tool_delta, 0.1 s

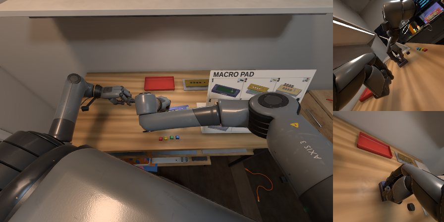R -31 553 368, 0 100 -1, 53 1 85, 14, tips 17 32 123, 25 62 125, 6 63 125, -13 42 58. L -195 529 406, 53 85 6, -84 53 -10, 0, tips 23 -44 81, 23 -47 124, 6 -44 75, -13 -41 67. Head 22 56. Camera 594, 0 83 56, 100 0 0

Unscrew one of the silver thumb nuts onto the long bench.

R501500500499499531501t500500500i500500500m500499500r500500500 L500500500t500500500i500501500m500500501r500500500
